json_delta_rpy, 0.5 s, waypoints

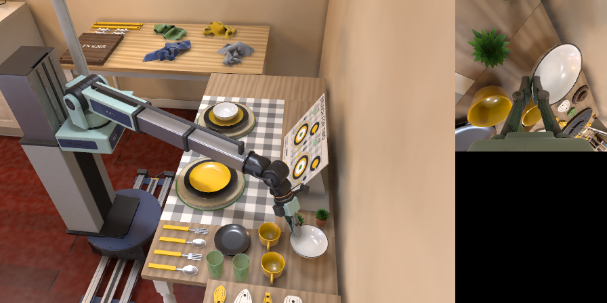R 930 -435 89, 35 -31 -88, 67 -58 47, 6. Camera 855 -1214 1181, -13 72 -68, 99 14 -4

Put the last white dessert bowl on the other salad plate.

{"arm": {"position": {"x": -91.8, "y": 76.9, "z": 52.2}, "rotation": {"roll": -0.4, "pitch": -0.4, "yaw": -13.0}, "grip": 0.00}}
